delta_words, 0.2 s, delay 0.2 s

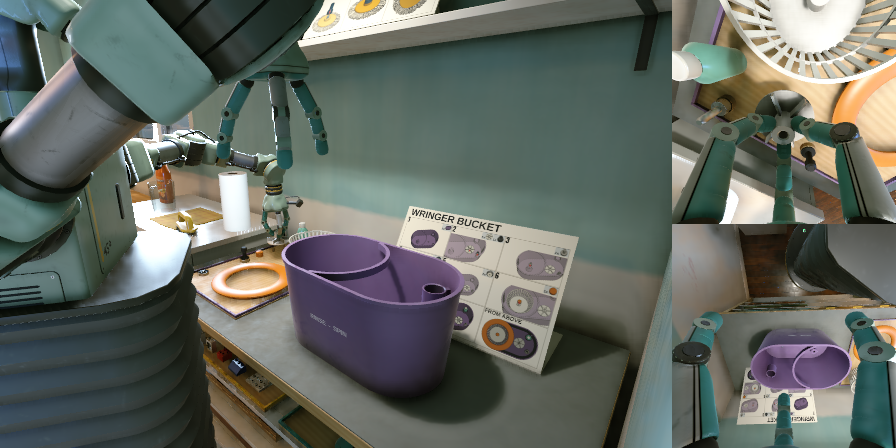R -80 52 511, 0 100 0, -25 0 97, 142, tips 0 -82 147, 71 41 147, -71 41 147. L -216 428 1289, 2 100 6, 35 5 -93, 20, tips 0 18 145, 16 -9 145, -16 -9 145. Base. Camera 1332, 0 29 96, 100 1 0

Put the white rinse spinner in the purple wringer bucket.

R right 0 tipaway 0 L right 10 up 117 near 20 ccw 5 close 15t500491496i489506494m511506494 B500500500
